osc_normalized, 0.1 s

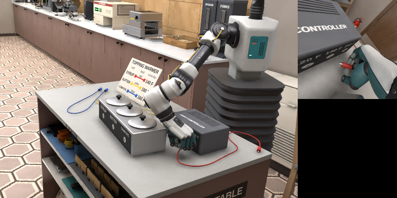R 506 -436 18, -7 5 -100, 53 85 1, 4, tips 18 32 106, 19 59 107, 7 44 73, -10 41 65, -21 39 59. Base. Camera 1598 -714 600, -94 12 -33, 12 99 5

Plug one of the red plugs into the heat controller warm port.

[-0.002, 0.000, 0.013, 0.000, 0.000, 0.000, 1.00, 0.001, 0.010, 0.001, 0.001, -0.007, 0.002, 0.000, 0.000, -0.010, 0.000, -0.001, -0.010, 0.003, 0.003, -0.008, 0.000, 0.000, 0.000]
